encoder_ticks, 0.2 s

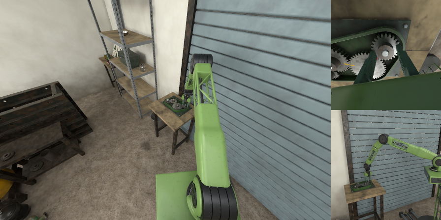R joints 9 66 84 0 29 31, 968 -139 52, 1 0 -100, -64 -77 -1, 51. Torso joints 855. Base. Head -5 46. Camera 20 188 977, 69 -6 -72, -9 -100 0
2148,2801,3007,2051,2379,2401,51,855,0,0,2048,1991,2572

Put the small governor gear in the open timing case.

2148,2775,3016,2051,2397,2402,91,855,0,0,2048,1992,2572
